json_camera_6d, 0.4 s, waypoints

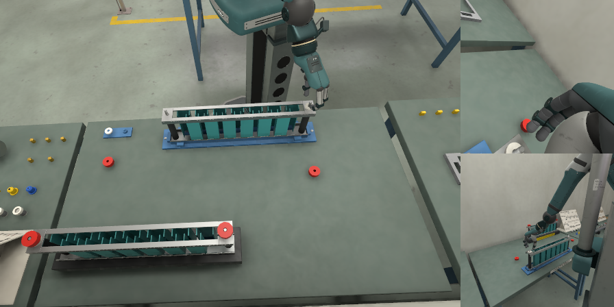R 234 -159 769, 7 49 87, 36 80 -48, 34, tips 15 22 125, 24 71 126, 6 71 125. Base. Camera 773, -4 -50 -86
{"arm": {"position": [0.234, -0.159, 0.769], "rotation": [0.929, -0.349, 0.124, 0.364, 0.798, -0.480], "gripper": 0.034, "thumb": [0.015, 0.022, 0.125], "index": [0.024, 0.071, 0.126], "middle": [0.006, 0.071, 0.125]}, "base": [0.000, 0.000, 0.000]}

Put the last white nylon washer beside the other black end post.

{"arm": {"position": [0.086, -0.173, 0.755], "rotation": [0.995, -0.101, -0.018, 0.078, 0.861, -0.502], "gripper": 0.034, "thumb": [0.015, 0.022, 0.125], "index": [0.024, 0.071, 0.126], "middle": [0.007, 0.071, 0.125]}, "base": [0.000, 0.000, 0.000]}
